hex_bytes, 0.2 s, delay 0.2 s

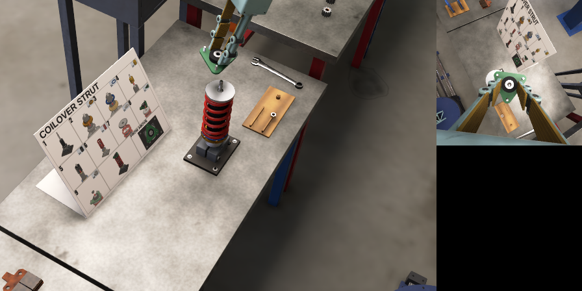R 111 1141 1272, -25 96 -9, -42 -2 91, 47. Camera 1520, 7 77 63, 100 -9 0

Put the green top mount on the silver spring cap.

7FC7858828177FC79FD03
